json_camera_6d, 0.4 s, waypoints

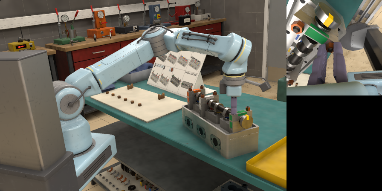R 288 46 948, 9 94 32, -28 33 -90, 12. Base. Camera 535, -9 -94 -32
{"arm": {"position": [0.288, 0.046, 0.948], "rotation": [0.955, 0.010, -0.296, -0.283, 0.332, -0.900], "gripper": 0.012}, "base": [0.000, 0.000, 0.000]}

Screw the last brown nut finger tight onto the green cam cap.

{"arm": {"position": [0.286, 0.045, 0.949], "rotation": [0.822, 0.104, -0.560, -0.562, 0.311, -0.766], "gripper": 0.000}, "base": [0.000, 0.000, 0.000]}
